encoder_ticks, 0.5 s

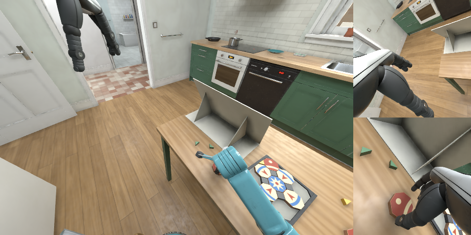R joints 26 12 -41 121 -15 -112 62, 437 -130 40, 0 0 -100, 88 -47 0, 45, tips 15 6 124, 15 88 126, 6 43 74. L joints 123 50 -56 114 92 -115 61, 401 236 468, 0 0 -100, -100 0 0, 96, tips 15 12 123, 21 -106 124, 4 -106 125. Torso joints 298. Base. Camera 154 16 540, 73 14 -67, 19 -98 0
2342,2182,1577,3419,1881,772,2753,45,15,6,124,15,88,126,6,43,74,3442,2620,1408,3340,3099,735,2746,96,15,12,123,21,-106,124,4,-106,125,298,0,0,2048

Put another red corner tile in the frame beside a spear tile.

2316,2190,1571,3392,1872,821,2772,38,15,10,124,15,82,125,6,43,74,3442,2620,1407,3340,3099,735,2747,96,15,12,123,21,-106,124,4,-106,125,298,0,0,2048
